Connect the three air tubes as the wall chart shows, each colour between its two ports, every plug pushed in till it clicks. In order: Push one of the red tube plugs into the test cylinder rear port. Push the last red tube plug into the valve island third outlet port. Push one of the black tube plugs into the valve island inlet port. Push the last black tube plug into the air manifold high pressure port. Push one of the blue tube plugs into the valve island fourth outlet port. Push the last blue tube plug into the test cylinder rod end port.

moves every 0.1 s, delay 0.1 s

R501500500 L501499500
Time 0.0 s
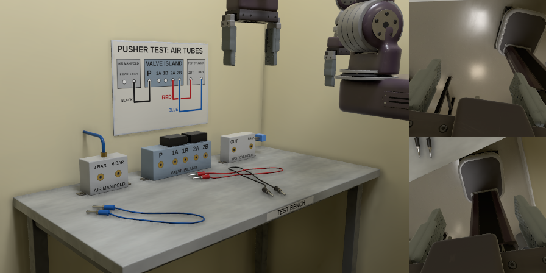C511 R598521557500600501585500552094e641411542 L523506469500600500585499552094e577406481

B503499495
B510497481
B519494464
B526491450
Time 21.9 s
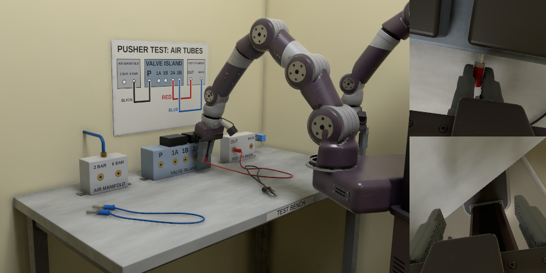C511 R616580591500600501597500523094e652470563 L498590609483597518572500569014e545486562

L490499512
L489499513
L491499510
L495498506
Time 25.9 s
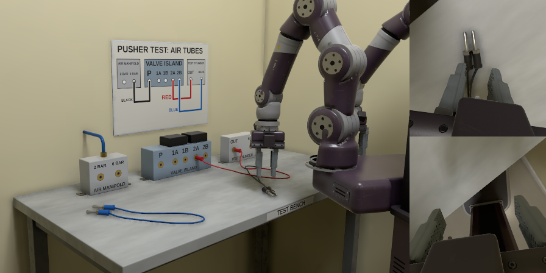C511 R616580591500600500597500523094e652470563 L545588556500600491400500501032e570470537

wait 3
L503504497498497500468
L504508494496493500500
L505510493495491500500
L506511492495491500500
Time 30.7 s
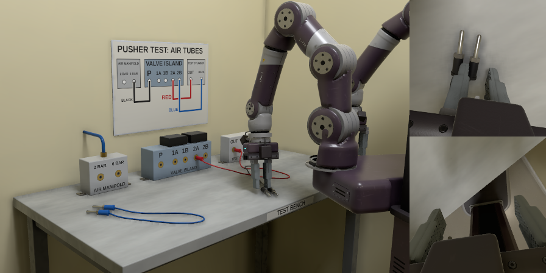C511 R616580591500600500597500523094e652470563 L543597555505598481403500474025e560476547

L501505499
L501505499
L501504499
hold
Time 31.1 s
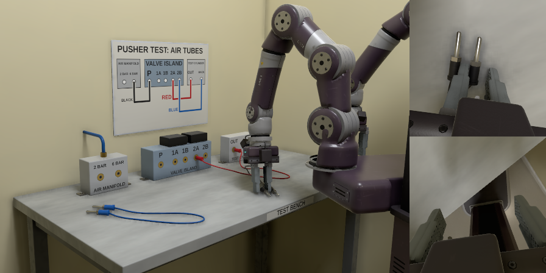C511 R616580591500600500597500523094e652470563 L543600555505598481403500474025e558478548

hold
L501501499500500500495
hold
hold
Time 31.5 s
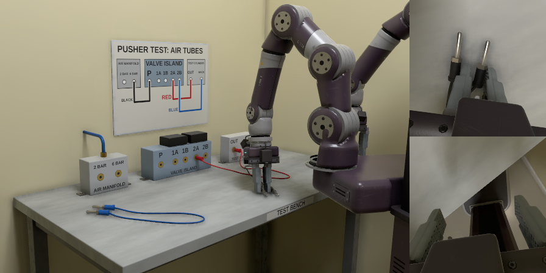C511 R616580591500600500597500523094e652470563 L543600555505598481403500474020e558478548

L500499500
hold
hold
hold
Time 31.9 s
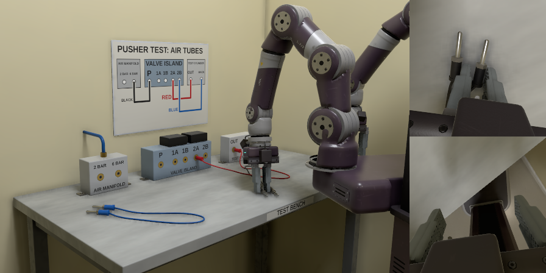C511 R616580591500600500597500523094e652470563 L543600555505598481403500474020e558478548

hold
hold
L501499499500500500480
hold
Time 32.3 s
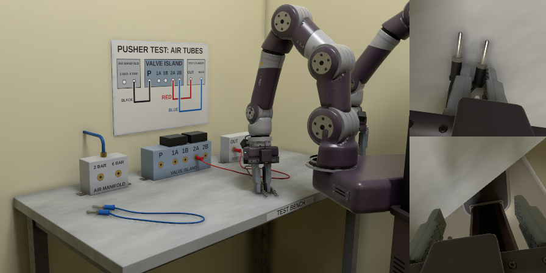C511 R616580591500600500597500523094e652470563 L543600555505598481403500474020e558478548

hold
L501500500
L501492501
L500478502500501500500
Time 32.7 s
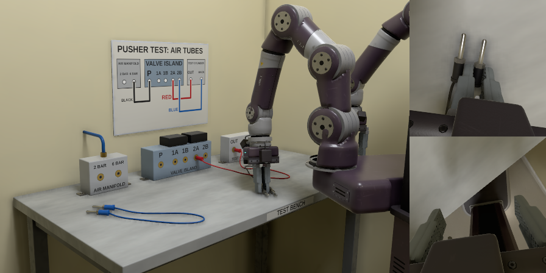C511 R616580591500600500597500523094e652470563 L543600555505598481403500474014e558478548

L493471504500509500500
L481473506500522500500
L472479507499532500500
L467484507499537500500
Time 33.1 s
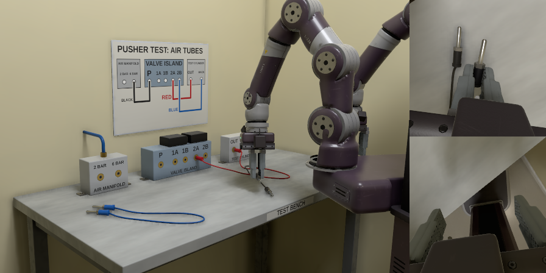C511 R616580591500600500597500523094e652470563 L539590557502598481401500490014e564473543

L466489507499539501500
L466490507499540501500
L467491508499539501500
L467493509500539501500
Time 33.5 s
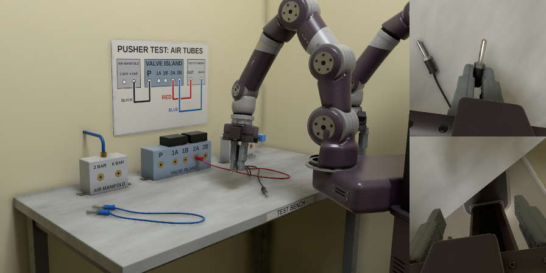C511 R616580591500600500597500523094e652470563 L523584560490598483415501552014e562472543

L466495509500539501500
L466496509500540501500
L466498510500539502500
L466500511500539502500
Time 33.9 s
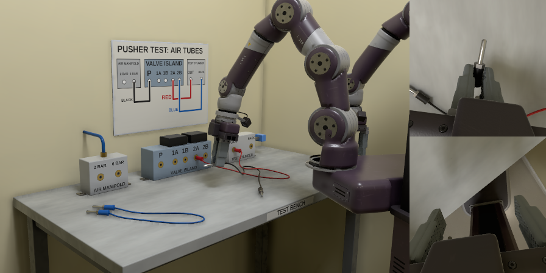C511 R616580591500600500597500523094e652470563 L508583565482598492458500591014e557473543

L467500511500539501500
L468500511500539501500
L467500511500540501500
L467500510500539501500
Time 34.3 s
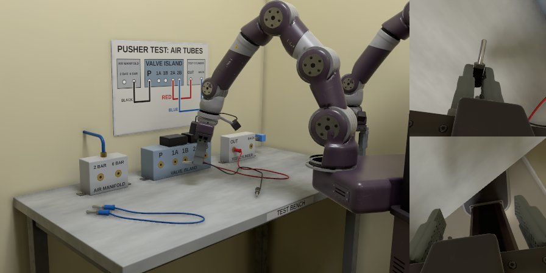C511 R616580591500600500597500523094e652470563 L495583569480598502509500600014e549476544

L468502511501539501500
L468504512501538501500
L473508512501529501500
L481514512501515501500
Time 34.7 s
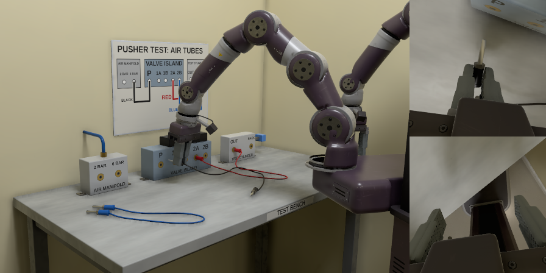C511 R616580591500600500597500523094e652470563 L479585575485598514566500575014e538482544

L490513509500505501500
L497506504
hold
hold
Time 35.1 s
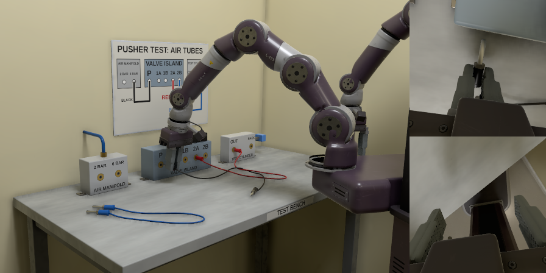C511 R616580591500600500597500523094e653470563 L474589578485598515572500569014e532488547

hold
hold
hold
L499499501500501500500
L497500502
